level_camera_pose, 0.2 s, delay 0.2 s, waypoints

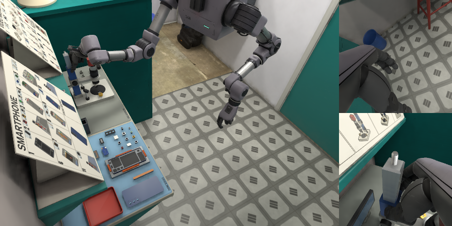R -478 786 1029, -41 87 -26, -48 3 88, 34, tips 15 21 124, 23 70 125, 5 71 125, -12 43 55, -28 40 51. L 379 1028 911, 31 94 16, 73 -34 60, 79, tips 15 0 124, 25 -93 125, 5 -94 126, -11 -40 66, -27 -38 59. Base. Camera 1857, 4 73 68, 100 -5 0
R381696507459587474452503588034t500500500i500500500m500500500r500500500l500500500 L595757478531594516573466560079t500500500i500500500m500500500r500500500l500500500 B500500500

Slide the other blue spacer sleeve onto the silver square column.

R381695508459587474452503588052t500493500i501510500m500510500r500497507l501498506 L594757478531594516573466560079i500499500r500499499
